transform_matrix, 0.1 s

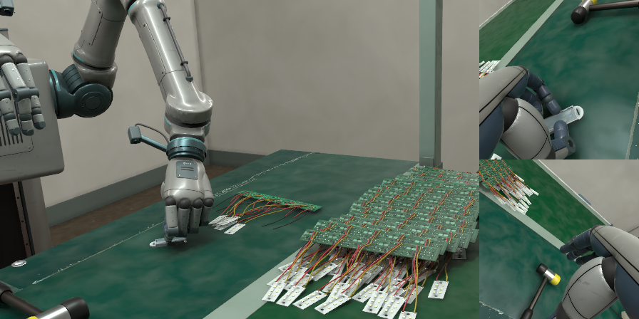R 552 0 230, 0 0 -100, 93 36 0, 93, tips 15 -10 122, 21 103 119, 4 105 123, -13 105 119, -28 101 98. L 534 197 1, -7 -23 -97, -96 29 0, 0, tips 18 -35 103, 19 -60 104, 7 -33 77, -8 -30 70, -17 -31 62. Camera 1302 -70 331, -86 45 -25, 48 87 -8
right matrix: -0.361 0.933 0.001 0.552 0.933 0.361 0.001 0.000 0.001 0.001 -1.000 0.230; gripper: 0.093; thumb: 0.015 -0.010 0.122; index: 0.021 0.103 0.119; middle: 0.004 0.105 0.123; ring: -0.013 0.105 0.119; little: -0.028 0.101 0.098
left matrix: -0.287 -0.956 -0.067 0.534 -0.927 0.294 -0.231 0.197 0.241 -0.004 -0.971 0.001; gripper: 0.000; thumb: 0.018 -0.035 0.103; index: 0.019 -0.060 0.104; middle: 0.007 -0.033 0.077; ring: -0.008 -0.030 0.070; little: -0.017 -0.031 0.062

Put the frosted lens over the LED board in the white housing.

right matrix: -0.360 0.933 0.001 0.552 0.933 0.360 0.001 0.000 0.001 0.002 -1.000 0.230
left matrix: -0.287 -0.956 -0.066 0.535 -0.927 0.294 -0.231 0.197 0.241 -0.005 -0.971 0.001; thumb: 0.018 -0.034 0.104; little: -0.016 -0.031 0.063
